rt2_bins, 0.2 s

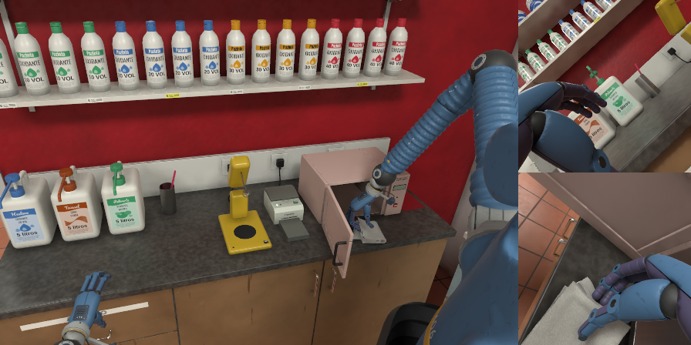R 368 -676 909, -25 -12 -96, 86 42 -28, 36, tips 15 16 145, 23 67 142, 6 67 142, -10 68 137. L 938 119 926, 42 -64 -65, -35 54 -76, 116, tips 15 27 139, 23 -111 142, 6 -111 142, -10 -112 137. Camera 176 569 1821, 42 -76 -50, -87 -49 3

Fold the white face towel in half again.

0 127 127 128 129 126 128 176 128 128 128 128 128 128 128 128 128 128 128 128 128 128 128 128 128 128 0 128 128 128 128 128 128 128 128 128 128 128 128
